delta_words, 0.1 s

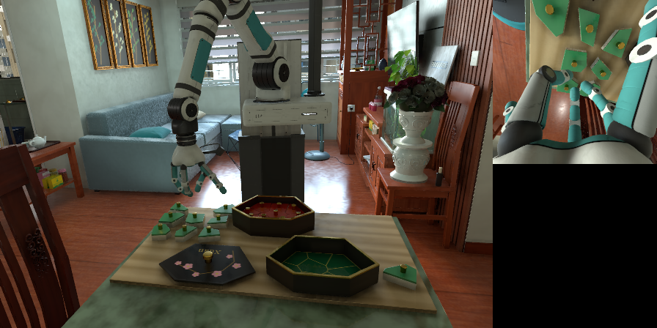R -188 384 951, 1 100 0, -73 0 -69, 21, tips 0 -19 147, 112 -37 129, 11 15 147, -11 15 147, -112 -36 129. Base. Camera 514, -1 31 95, 100 5 0

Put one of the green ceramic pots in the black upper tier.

R right 1 down 27 away 1 tipaway 0 open 1t500500500i500501501m500500500r500499500l500500500 B500500500
